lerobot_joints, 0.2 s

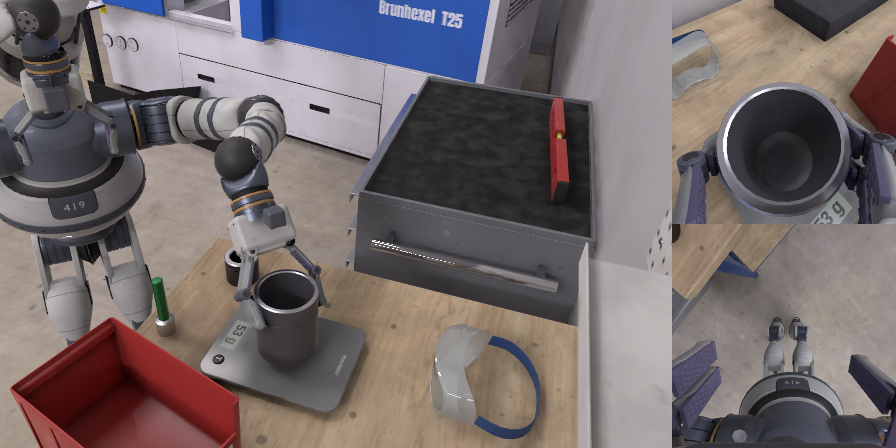R joints 169 5 77 80 -30 -97 71, 281 25 210, 0 0 -100, 0 -100 0, 120. L joints 129 35 84 67 76 66 40, 673 256 111, 70 5 -71, 8 -100 0, 88. Torso joints 399. Camera 1236 39 698, -72 37 -58, 43 90 3
{"right_j1.pos": 169.4, "right_j2.pos": 5.5, "right_j3.pos": 77.5, "right_j4.pos": 79.7, "right_j5.pos": -30.0, "right_j6.pos": -97.5, "right_j7.pos": 71.3, "right_grip.pos": 100, "left_j1.pos": 129.0, "left_j2.pos": 34.5, "left_j3.pos": 83.8, "left_j4.pos": 66.6, "left_j5.pos": 75.9, "left_j6.pos": 65.8, "left_j7.pos": 40.2, "left_grip.pos": 74, "t1.pos": 398.8}

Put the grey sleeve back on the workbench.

{"right_j1.pos": 169.3, "right_j2.pos": 5.5, "right_j3.pos": 77.4, "right_j4.pos": 79.9, "right_j5.pos": -30.0, "right_j6.pos": -97.3, "right_j7.pos": 71.4, "right_grip.pos": 100, "left_j1.pos": 130.6, "left_j2.pos": 33.6, "left_j3.pos": 84.4, "left_j4.pos": 64.8, "left_j5.pos": 77.1, "left_j6.pos": 67.3, "left_j7.pos": 38.6, "left_grip.pos": 65, "t1.pos": 399.2}
